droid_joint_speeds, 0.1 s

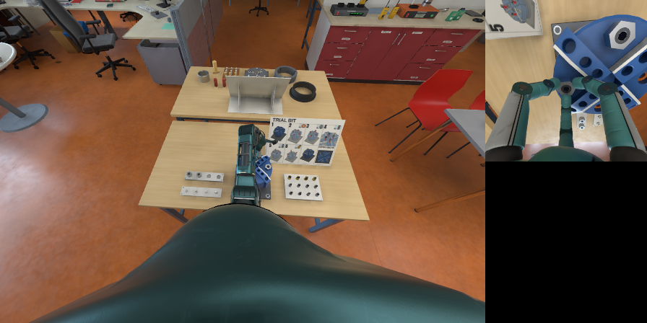R joints 9 29 76 -23 -72 -145, 585 -116 196, 0 0 -100, -73 68 0, 22, tips 0 -19 151, 17 10 152, -16 9 152. Torso joints 797. Camera 99 -6 917, 52 -5 -85, -9 -100 0

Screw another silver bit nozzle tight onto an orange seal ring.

[-0.04, 0.02, -0.03, -0.09, -0.05, 0.16, 0.95, 0.000, 0.000, 0.000, 0.000, 0.000, 0.000, 0.000, 0.000, 0.000, 0.000]
